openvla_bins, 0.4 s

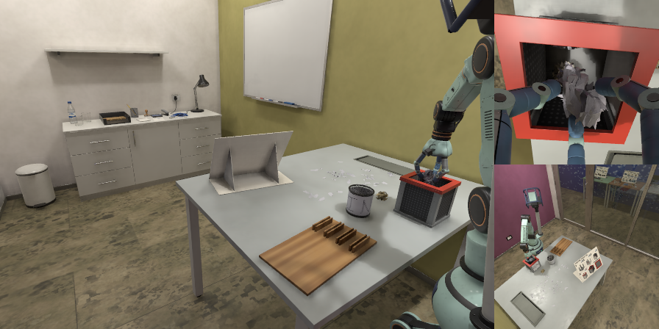R 717 43 1072, -1 93 36, -14 -36 92, 42, tips 0 -27 146, 27 15 146, -26 15 146. Base. Camera 594, 1 -93 -36

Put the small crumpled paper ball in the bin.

128 128 128 128 128 128 125 128 117 128 136 132 129 119 133 128 128 128 128
